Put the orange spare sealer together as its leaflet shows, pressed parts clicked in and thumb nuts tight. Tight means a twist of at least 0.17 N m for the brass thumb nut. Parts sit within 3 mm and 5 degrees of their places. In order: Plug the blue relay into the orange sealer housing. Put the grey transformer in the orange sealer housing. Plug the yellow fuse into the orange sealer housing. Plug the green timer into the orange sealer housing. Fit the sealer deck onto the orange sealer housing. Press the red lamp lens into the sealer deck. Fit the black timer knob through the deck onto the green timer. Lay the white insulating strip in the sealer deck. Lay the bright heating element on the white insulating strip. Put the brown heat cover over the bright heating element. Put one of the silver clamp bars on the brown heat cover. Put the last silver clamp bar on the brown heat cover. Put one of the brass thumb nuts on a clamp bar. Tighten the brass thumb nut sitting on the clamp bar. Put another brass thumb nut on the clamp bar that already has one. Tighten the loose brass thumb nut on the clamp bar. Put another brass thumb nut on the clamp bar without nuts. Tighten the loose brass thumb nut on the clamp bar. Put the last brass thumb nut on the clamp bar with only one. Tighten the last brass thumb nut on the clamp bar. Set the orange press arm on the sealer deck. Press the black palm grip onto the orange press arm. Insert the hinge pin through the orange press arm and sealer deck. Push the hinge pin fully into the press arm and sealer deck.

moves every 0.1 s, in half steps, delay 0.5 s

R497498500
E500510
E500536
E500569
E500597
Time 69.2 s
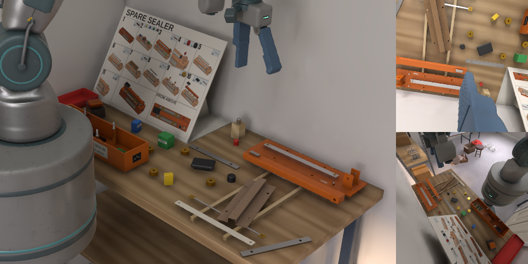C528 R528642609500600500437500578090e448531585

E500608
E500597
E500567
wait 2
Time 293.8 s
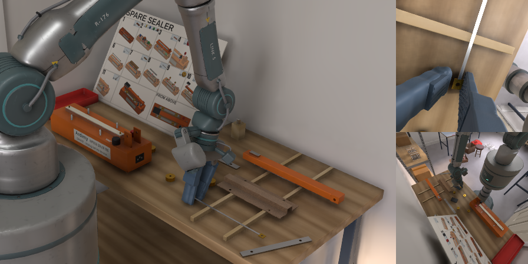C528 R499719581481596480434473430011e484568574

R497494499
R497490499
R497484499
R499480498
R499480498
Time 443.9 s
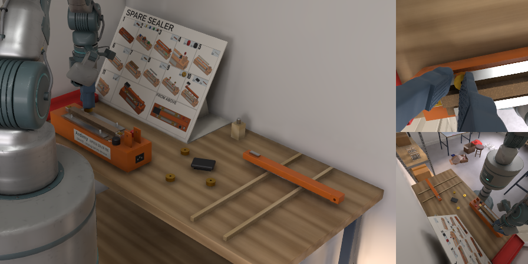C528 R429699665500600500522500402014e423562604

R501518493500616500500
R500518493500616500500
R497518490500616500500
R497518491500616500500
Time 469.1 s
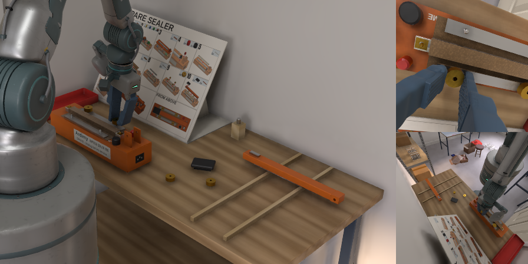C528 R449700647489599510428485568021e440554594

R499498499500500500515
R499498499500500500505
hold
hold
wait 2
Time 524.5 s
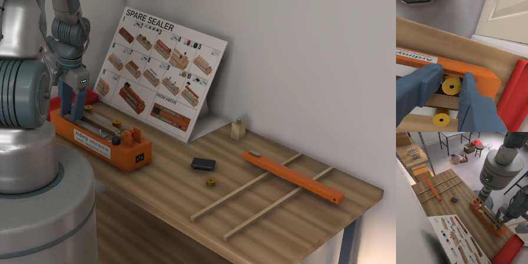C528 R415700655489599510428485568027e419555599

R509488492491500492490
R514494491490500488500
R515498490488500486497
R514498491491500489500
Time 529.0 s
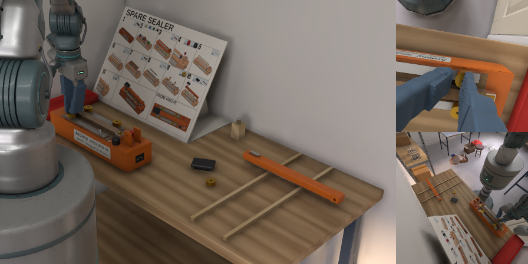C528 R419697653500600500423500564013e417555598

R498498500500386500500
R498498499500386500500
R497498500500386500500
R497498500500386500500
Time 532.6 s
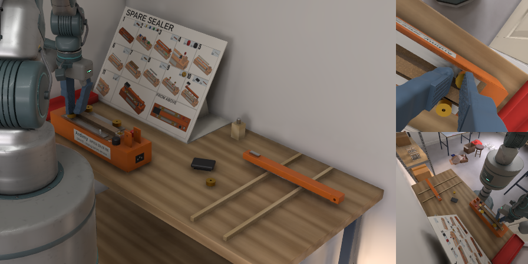C528 R419698653499600500416499555013e418556599

R498516500500618500500
R498516500500618500500
R498516501500616500500
R498516501500616500500
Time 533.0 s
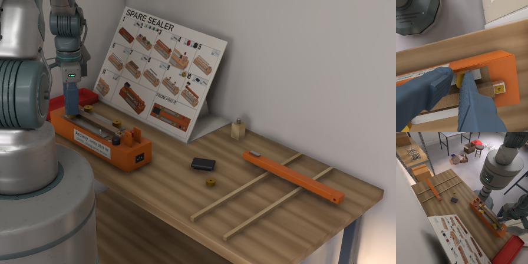C528 R419698653499600500493500600013e417555599

R499516502500610500500
R499516502499572502500
R500516500
R500516500500506500500
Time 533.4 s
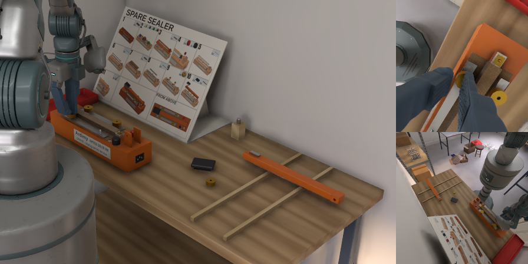C528 R418698653500600500561500580013e417555599

hold
hold
R500504500
R500494500500494500500
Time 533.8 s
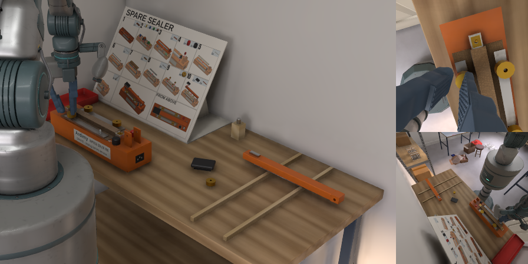C528 R418698654500600500598500521013e417556599

R500492498500456500500
R499492494502416500500
R501494492502392501500
R503494495500388500500
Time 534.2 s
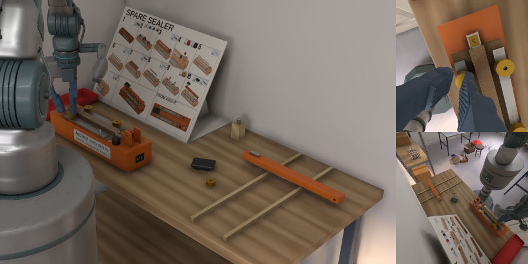C528 R418698654500600500598500520013e417556599

R504496495500388500500
R502498496500388500500
R503498496500386500500
R501498498500386500500
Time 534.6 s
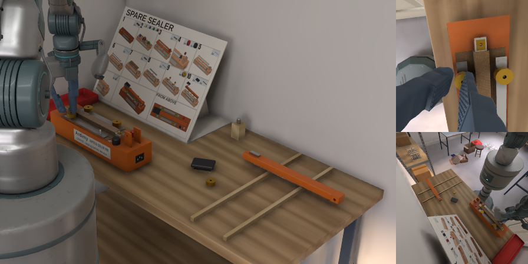C528 R418698654500600500583500556013e417555599

R504498498502388500500
R504498499502388500500
R503496499500388500500
R500496500500388500500
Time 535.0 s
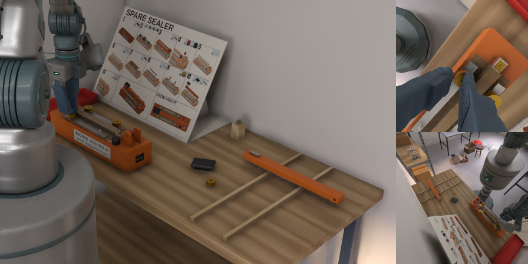C528 R418697653500600500516500599013e417555599

R500498500500388500500
R502498499500388500500
R502498499500388500500
R500498500500388500500
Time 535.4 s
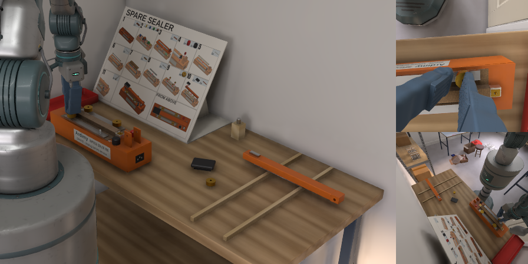C528 R419697653500600500440500580013e417555598

R498498502500388500500
R498498502500386500500
R498498499500386500500
R498498499500388500500
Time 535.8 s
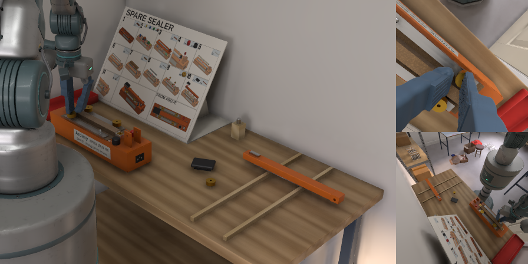C528 R419697654500600500401500512013e418555599

R497498497500388500500
R496498498500388500500
R497498497500388500500
R497498496502388500500
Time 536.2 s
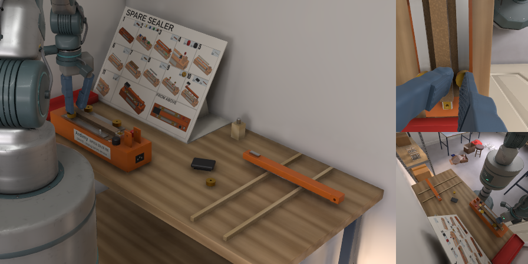C528 R419697655500600500423500436013e417555599

R498498496502388500500
R497496495500388500500
R497496496501388498500
R498500496501394498500
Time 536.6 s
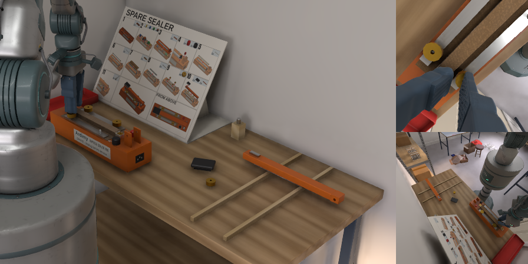C528 R419697655500600500493500400013e417555599

R499508496500432500500
R499516498500480500500
R500514500500542500500
R500516500500588500500
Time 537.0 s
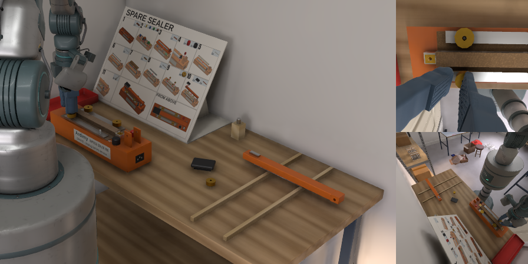C528 R418697654499600500567500426013e417555599

R500516500500610500500
R503516500500614500500
R503514500502616501500
R503514499502616501500
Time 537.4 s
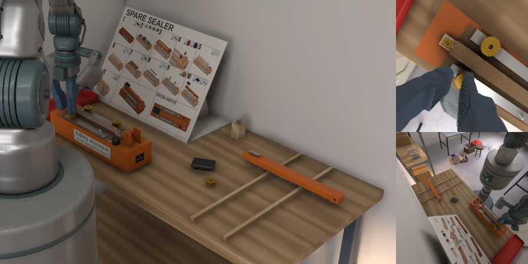C528 R418698654500600500590500457013e417556599

R502516499502616500500
R502516498500616502500
R504516497500614502500
R503516497500614500500
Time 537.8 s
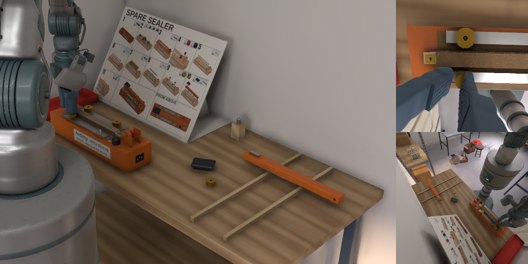C528 R418698655500600500543500410013e417556600

R502516496502616499500
R501516496501616499500
R501516496500616500500
R500516496500614500500
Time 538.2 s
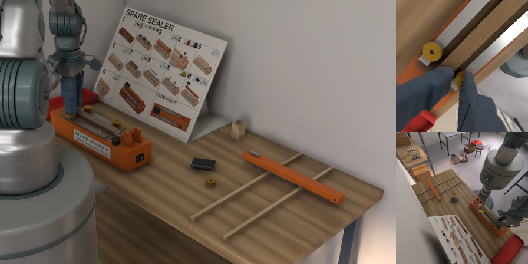C528 R419698655500600500455499411013e418556600

R501516496502616500500
R500516496502616498500
R499516496500616498500
R498516496500614500500
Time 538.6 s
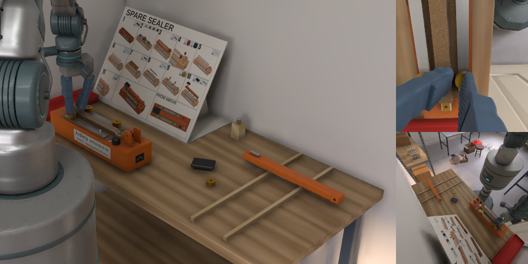C528 R419698654500600500404500471013e418556600

R498516497500614500500
R497516497500616500500
R497516498500616500500
R496516499500616500500
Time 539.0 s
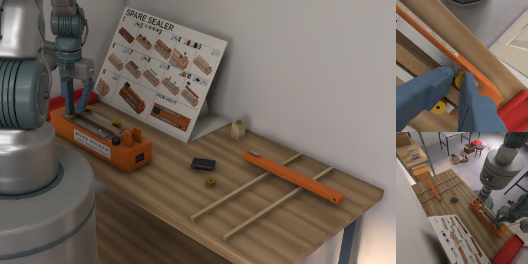C528 R419698653500600500413500549013e418556600

R498516500500614500500
R498516500498614500500
R498516501498616501500
R498516501500616500500
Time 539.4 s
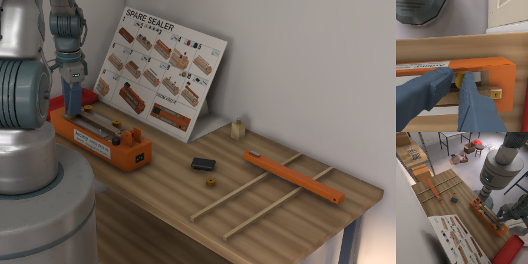C528 R419698653500600500475500597013e417555599

R498516501500614500500
R499516502500608500500
R500516500500570500500
R500516500500530500500
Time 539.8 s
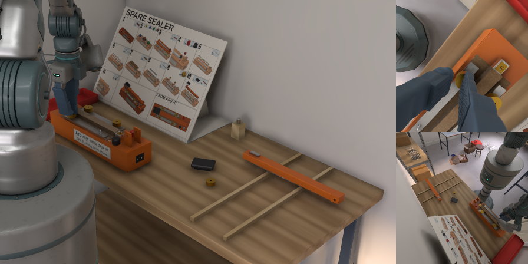C528 R418698653500600500544500590013e417556599

hold
hold
R500504498
R500494498500492502500
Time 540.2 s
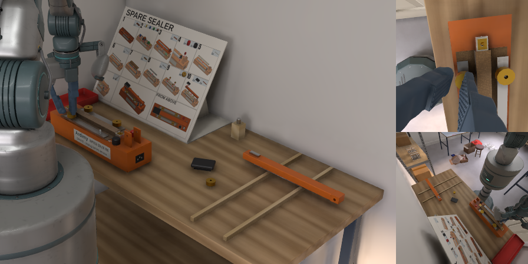C528 R418698654500600500595500532013e417556600

R501492496502456500500
R501492494502416500500
R501494492500392500500
R500496496500388500500
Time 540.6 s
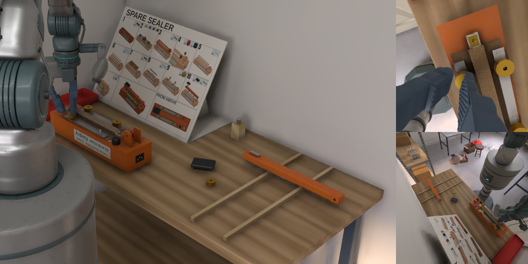C528 R418698654500600500598500520013e417556600

R503498497500388500500
R502498496500388500500
R503498496502386499500
R503498497502386501500
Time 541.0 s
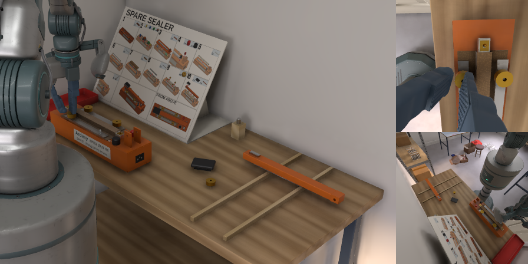C528 R418697653500600500576500564013e417555599

R502496498500388500500
R502496498500388500500
R501498498500388500500
R503498499500388500500
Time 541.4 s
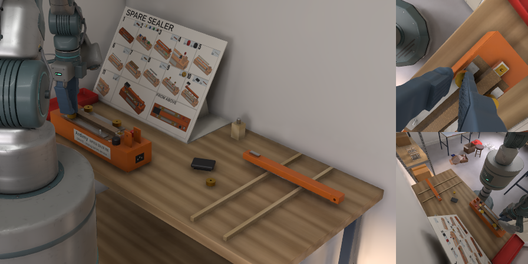C528 R419698653500600500506500600013e417555599

R503498500500388500500
R501496502500388500500
R500498500500388500500
R498498500500388500500
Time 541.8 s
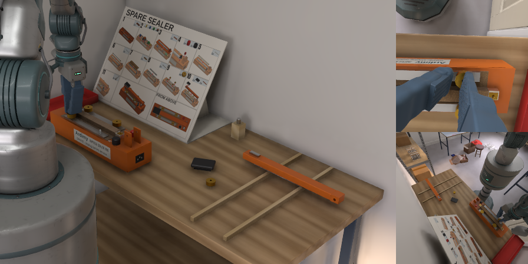C528 R419698653500600500432500573013e417555599

R498498500500388500500
R498498500500388500500
R498498499500386500500
R498498499500386500500
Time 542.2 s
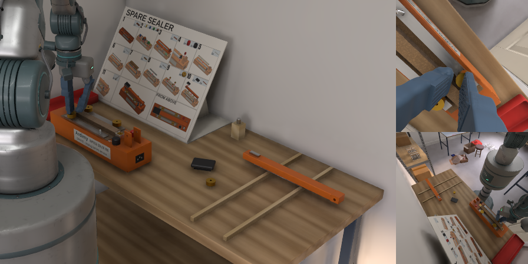C528 R419697654500600500400500502013e417555599

R499498499500388500500
R497498499500388500500
R497498499500388500500
R497498496500388500500
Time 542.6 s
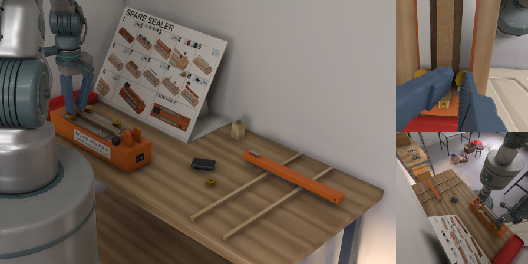C528 R419698654500600500423500436013e417555599

R496498496500388500500
R497496495500388500500
R497496496500388500500
R498498496500394500500
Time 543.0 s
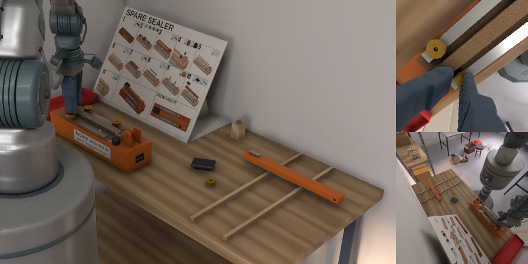C528 R419698655500600500503500400013e417555599

R499510496501432499500
R501518497502480499500
R501516497500542500500
R502516499500588500500
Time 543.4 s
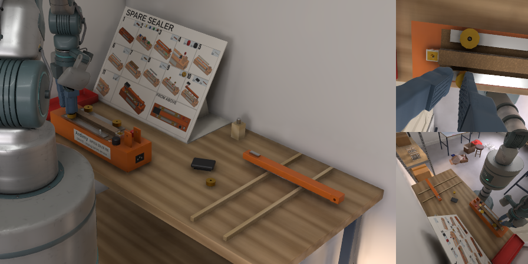C528 R418698655500600500574500433013e417555599

R502516499500610500500
R501516499501614501500
R501516498500616503500
R501516498499616502500
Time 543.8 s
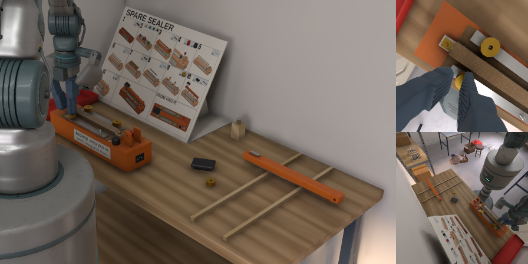C528 R418698655500600500586500449013e417556600

R500516498500616500500
R502516498500616500500
R502516498502616500500
R501516497502614499500
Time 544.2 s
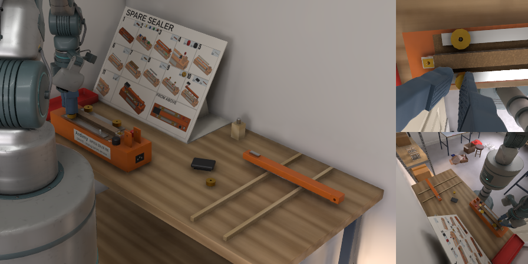C528 R419698655500600500534500406013e417556600

R501516497502614499500
R500516497501616501500
R499516497502616501500
R499516497500616500500
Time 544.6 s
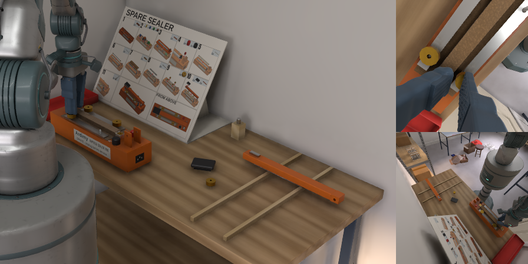C528 R419698654500600500446500416013e418556600

R498516498500614500500
R498516498500614500500
R498516498502616500500
R499516498500616500500
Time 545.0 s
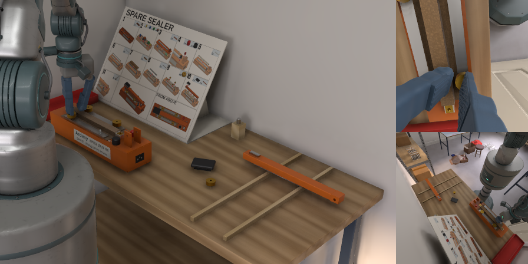C528 R419698654499600500402499480013e418556600

R499516498500616500500
R499516499499616499500
R498516499498614499500
R498516499500614500500
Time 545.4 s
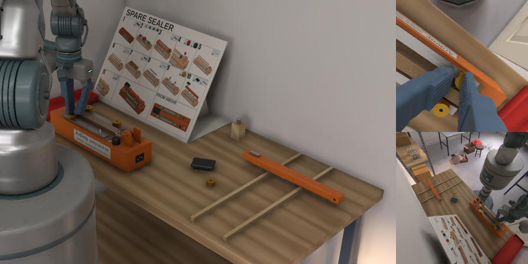C528 R419698653499600500418499557013e418556600

R498516500500616500500
R500516500500616500500
R500516500500614500500
R500516500500614500500
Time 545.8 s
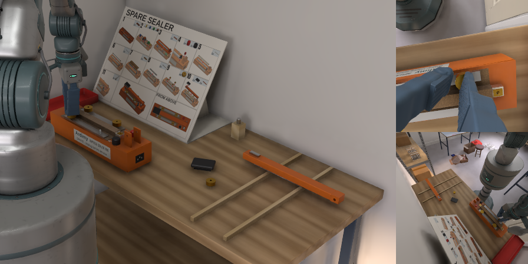C528 R418698653500600500485500599013e417556599

R500516500500616500500
R500516500499608502500
R501516498499570502500
R501516498500530500500
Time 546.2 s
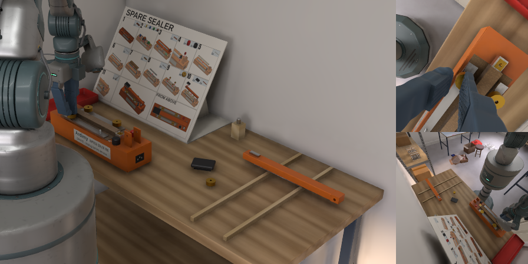C528 R418698653500600500553500585013e417556599

hold
hold
R501504496
R501494496500494502500
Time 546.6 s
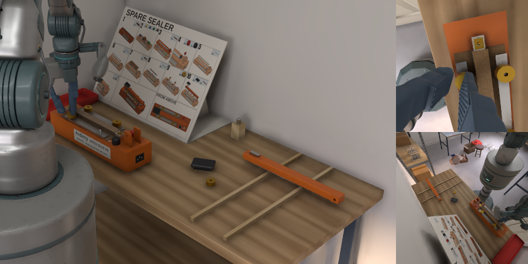C528 R418698654500600500597500522013e417556600

R501492496500456500500
R501492494500414500500
R500494494500392500500
R503496495502388501500
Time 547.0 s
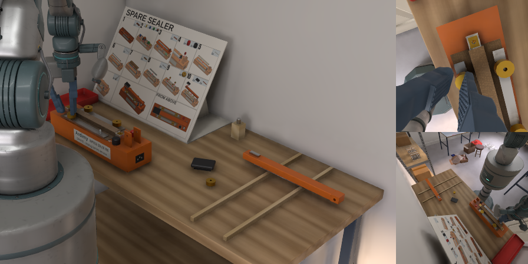C528 R418698654500600500598500520013e417556600

R504498495502388501500
R502498496502388499500
R503498496502386499500
R501498498500386500500
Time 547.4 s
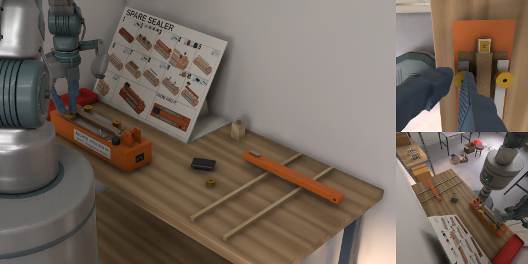C528 R418698654500600500576500564013e417555599

R504498498500388500500
R502498498500388500500
R503496499500388500500
R502496501500388500500
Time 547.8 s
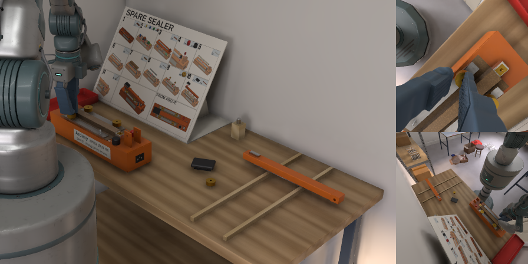C528 R418698653500600500506500600013e417555599

R501498501500388500500
R500498500500388500500
R500498500500388500500
R500498500500388502500
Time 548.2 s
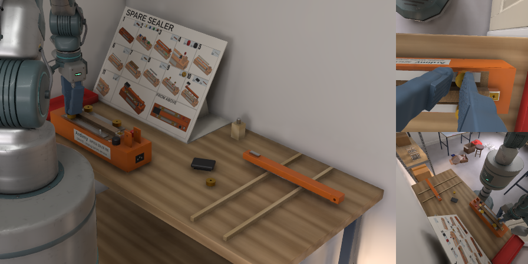C528 R419698653500600500432500573013e417555599

R500498500500388500500
R498498498502388500500
R496498498500386500500
R498498499500388500500
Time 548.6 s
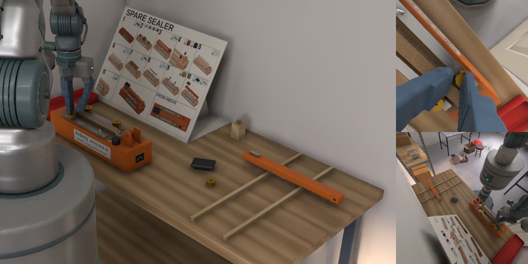C528 R419698654500600500401500512013e417555599

R497498500500388500500
R496498498500388500500
R497496497500386500500
R497496496502388500500
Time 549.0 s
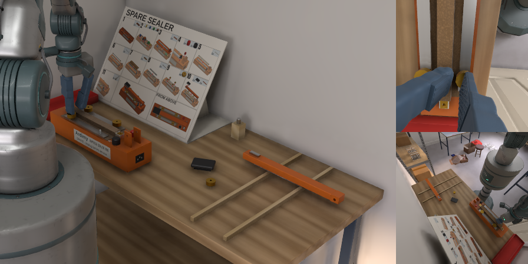C528 R419698654500600500430500429013e417555599

R498498498502388500500
R497498495500388500500
R498498495501388498500
R498498496501394498500
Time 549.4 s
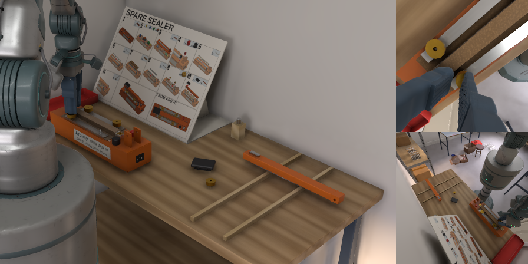C528 R418698655500600500503500400013e417556599

R499508496500432500500
R499516498500480500500
R501514497500542500500
R502516499500588500500
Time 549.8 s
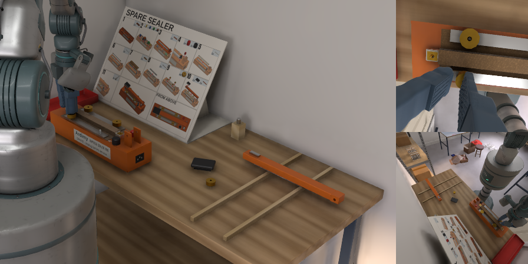C528 R418698654499600500567500426013e417555599

R502516499500610500500
R502516499500614500500
R501516498500616500500
R503516499499616502500
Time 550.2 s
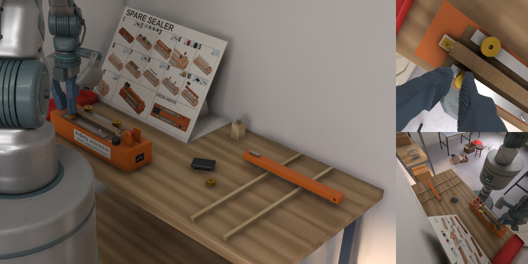C528 R418698654500600500589500455013e417556600

R502516499501616502500
R502516498502616500500
R502516498502616500500
R503516497500614500500
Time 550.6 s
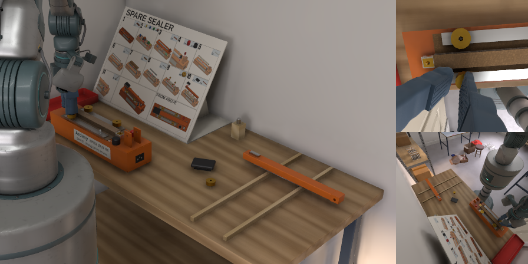C528 R418698655500600500524500403013e417556600

R502516496500614500500
R501516496500616500500
R501516496502616501500
R500516496502616501500
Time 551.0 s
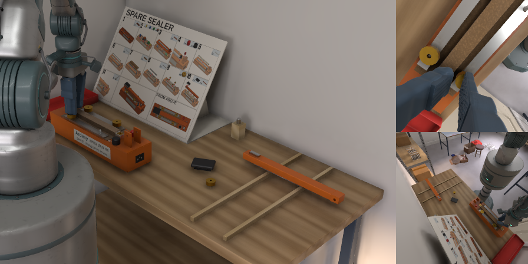C528 R419698655500600500455500411013e417556600

R499516496500614498500
R498516496500614498500
R499516496500616500500
R498516496500616500500
